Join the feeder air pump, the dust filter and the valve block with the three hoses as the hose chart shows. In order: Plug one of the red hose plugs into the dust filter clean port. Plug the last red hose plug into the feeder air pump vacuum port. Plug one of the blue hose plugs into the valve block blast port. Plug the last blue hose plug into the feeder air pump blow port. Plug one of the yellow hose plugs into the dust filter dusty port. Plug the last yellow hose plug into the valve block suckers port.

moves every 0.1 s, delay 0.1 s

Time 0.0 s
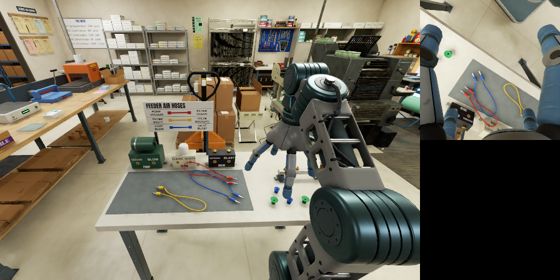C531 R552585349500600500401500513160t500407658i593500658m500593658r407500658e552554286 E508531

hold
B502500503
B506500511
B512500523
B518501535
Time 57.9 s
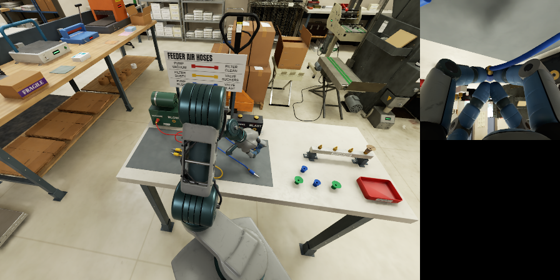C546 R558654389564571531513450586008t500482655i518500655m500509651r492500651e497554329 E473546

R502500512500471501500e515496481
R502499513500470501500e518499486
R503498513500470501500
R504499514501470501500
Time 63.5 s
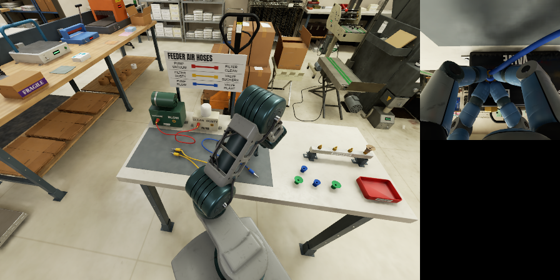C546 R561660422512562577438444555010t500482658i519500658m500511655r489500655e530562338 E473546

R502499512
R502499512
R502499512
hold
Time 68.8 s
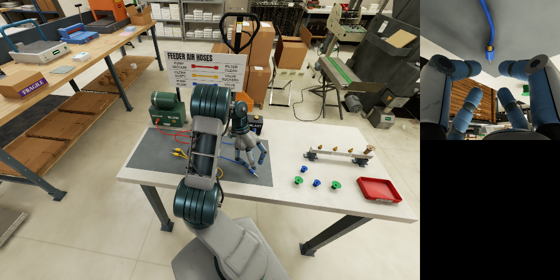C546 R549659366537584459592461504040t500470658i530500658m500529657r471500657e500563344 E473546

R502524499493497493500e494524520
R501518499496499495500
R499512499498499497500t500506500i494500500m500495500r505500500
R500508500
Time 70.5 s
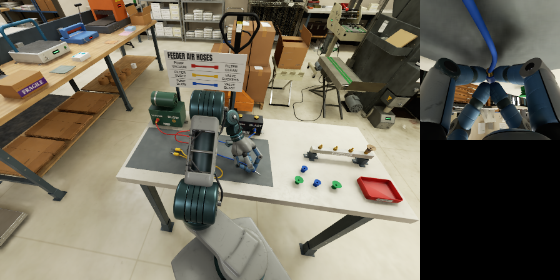C546 R549665365547576454588453512008t500481655i520500655m500509650r491500650e497571352 E473546

R472449512499481499500t500509496i482500491m500496498r505500498
R463457516499474499500t500512495i478500488m500491495r509500495
R455469518498471498500t500515493i473500484m500487492r513500491
R452480520499470498500t500518490i469500480m500483488r517500487
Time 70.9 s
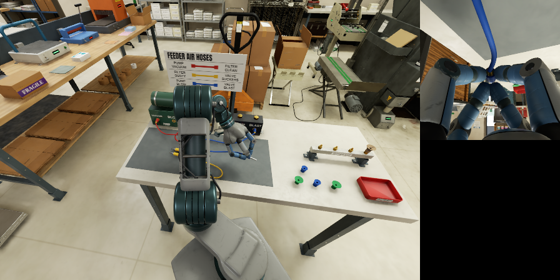C546 R539644371558575468581453535010t500481655i521500656m500510651r490500651e487561339 E473546

R449490523499470498500t500520488i466500477m500480485r520500485
R448496524499471498500t500522486i463500473m500477482r523500482
R447500525500471498500t500522487
R447501525500470499500t500521488m500478483
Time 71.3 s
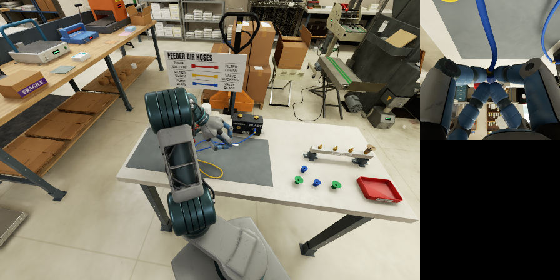C546 R517638381568573496556452567008t500482654i520500656m500509650r491500650e475558329 E473546

R448501524500470499500
R448500524501471499500
R448500524501471499500
R448500523501470500500
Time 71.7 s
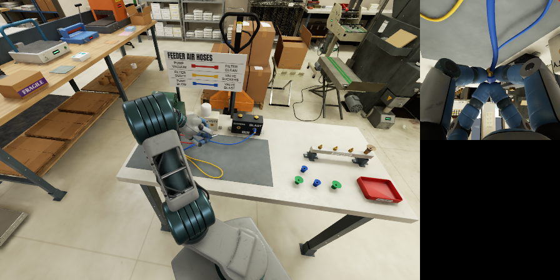C546 R494638392565572525521451585007t500482654i520500656m500509650r491500650e466558322 E473546

R449500523501470500500
R449500524501470500500
R449501524502470500500
R450504524502470500500
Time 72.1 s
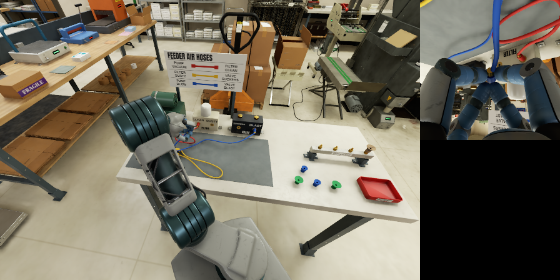C546 R471639403548571552482450585007t500482654i520500656m500509650r491500650e463558318 E473546

R451509525501470500500
R453516527501471500500t500520489i462501472
R463527530501476500500
R475537532501482501500
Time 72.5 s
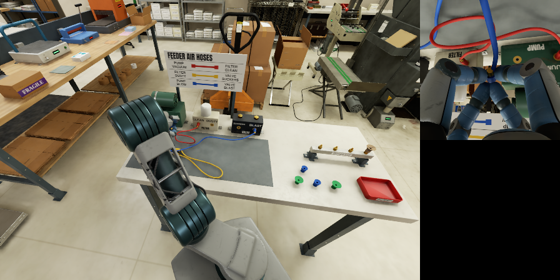C546 R449642414522569569447450568007t500483654i520500656m500509650r491500650e462558320 E473546

R489537529501490501500i462501472
R499530522t500519489i462501472
R503519518i462501472
R505510517i462502472
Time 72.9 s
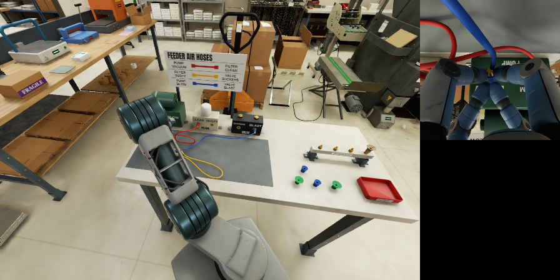C546 R441657426511569572436449558007t500483654i520500656m500509650r491500650e459566332 E473546

R505504515500500501500i462502472
R503501511t500520488i465500476m500480485r521500485
R502500506t500515492i472500483m500487491r514500491
Rt500510496i480500489m500494497r506500497
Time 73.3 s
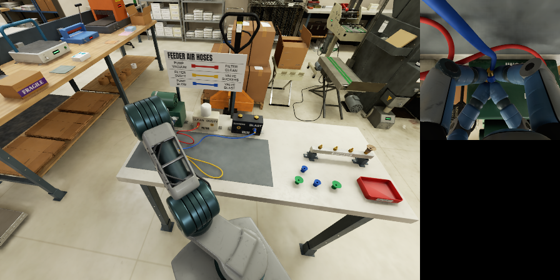C546 R442659432510569572437449558007t500483654i521500656m500509650r491500650e459569337 E473546

Rt500508497i482500491m500497498r504500498
Rm500496498
Ri480500490r506500497
hold
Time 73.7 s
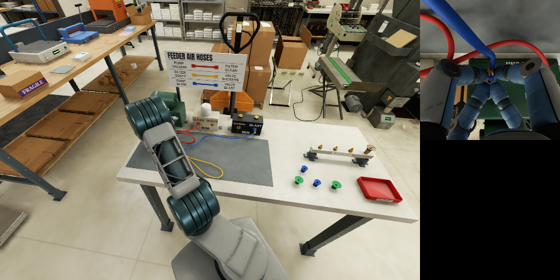C546 R443659432510569572437449558009t500483655i522500657m500510651r490500651e460569337 E473546

hold
R502500502499504500500
R504500504498507501500
R503500506498505501500
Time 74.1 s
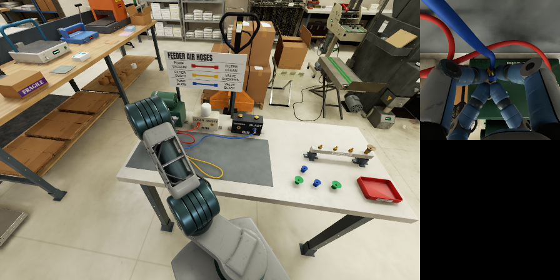C546 R443659433512569571438449560008t500483655i523500657m500510651r490500651e459570338 E473546

R502500508
R501501508
R501500507
R501500506
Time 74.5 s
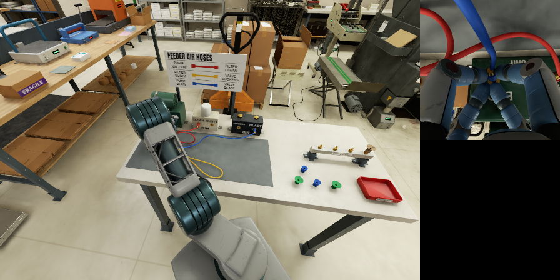C546 R444659435514571569441450563008t500483655i523500657m500510651r490500651e459571340 E473546

R502500506
Rt500511495i475500487m500490495r510500494
R500500501t500514493i471500484m500486492r514500491
Rt500516491i467500480m500483489r517500488
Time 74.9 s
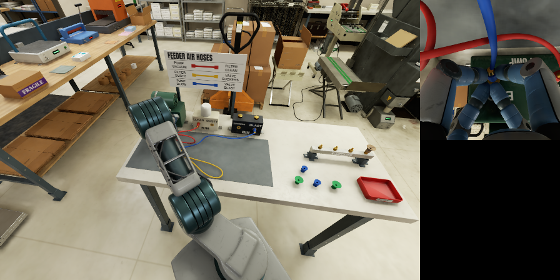C546 R444659437514571569441450563008t500483654i523500657m500510651r490500651e460572341 E473546

Rt500511495i474500486m500490494r510500494
R500500501t500506497i479500489m500495497r505500497
R500500504
R500501506501500500500t500508497i476500488m500493496r508500496
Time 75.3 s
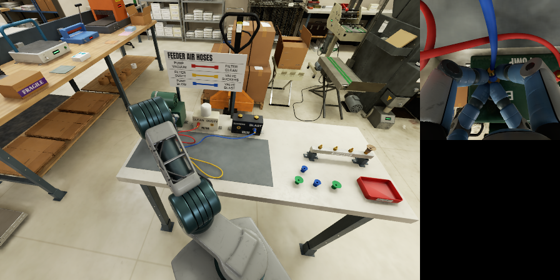C546 R444659438514571569441450563006t500485654i523500657m500509651r490500651e459572341 E473546

R501501506505500499500t500511495i472500485m500488493r512500493
R501500504509500499500t500514493i468500482m500485490r516500490
R500500503511500498500t500516490i465500477m500481487r519500486
R500501503512500498500t500518489i461500474m500478484r522500484
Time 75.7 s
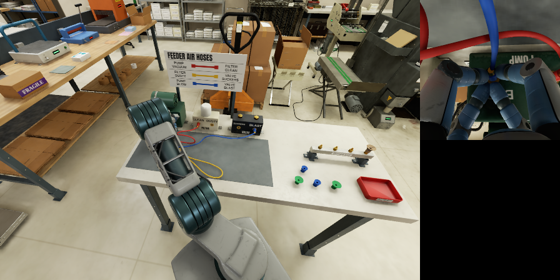C546 R445659439515566574441446560005t500485654i523500658m500509651r491500651e458573341 E473546

R501501504511500499500t500520487i458500470m500475481r525500480
R502500505510500499500t500518488m500476481
R502499506509500499500
R501499507508500499500t500518489r524500481
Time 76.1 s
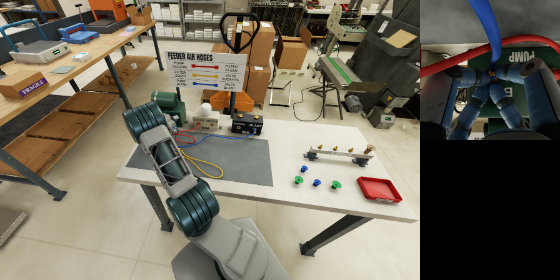C546 R444660440516554582439440552002t500487652i523500658m500508651r491500651e454577341 E473546

R502499508
R502499510
R502499512
R502499512
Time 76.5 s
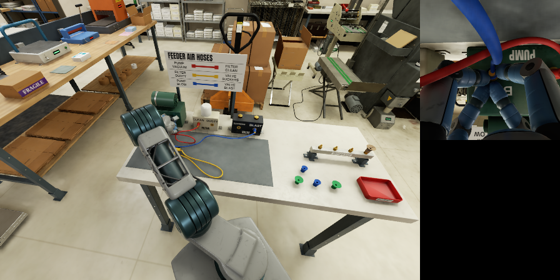C546 R445659440517550585438438548002t500487652i523500658m500508651r491500651e453578341 E473546

R502498511
R502499511
R502499511
R502499511
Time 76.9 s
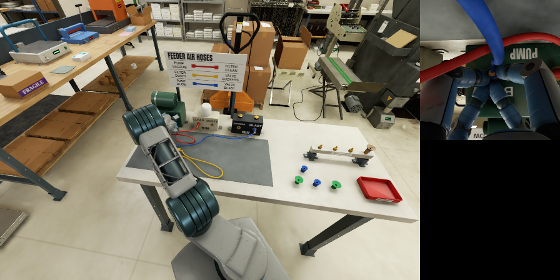C546 R445659442517550585438438549002t500487652i523500658m500508651r491500651e453579342 E473546

hold
hold
R501499504
R500499498t500514492i466500480m500482487r519500487
R500499497503501500500t500505498i488500495m500493496r507500496
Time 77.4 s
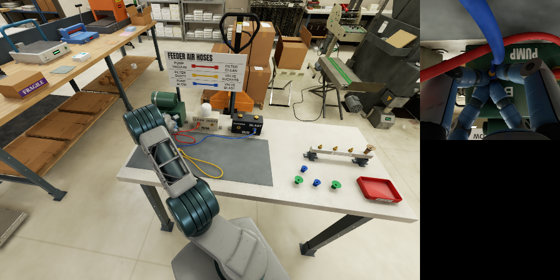C546 R445659442516550585438438548002t500487653i523500658m500508651r491500651e453579342 E473546

Rt500499500i501500500m500501500r499500500
Rt500497500i502500499m500502500r498500500
R500500499
Ri499500499
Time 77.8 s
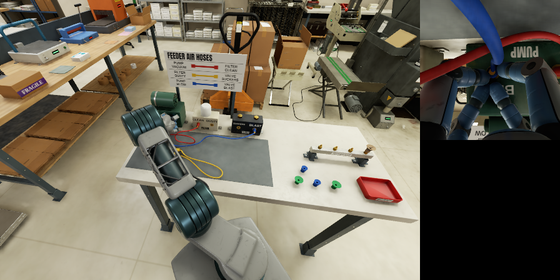C546 R445659441517548586439437547006t500486653i527500659m500511652r489500652e452579341 E473546

R499501498t500495501i502500499m500505500r495500500
R499499495t500489503m500510503r490500503
R498496492499500500500t500485504i503500499m500513504r487500504e499495491
R499487491497500501500t500490504i501500500m500512505r488500505e503487487
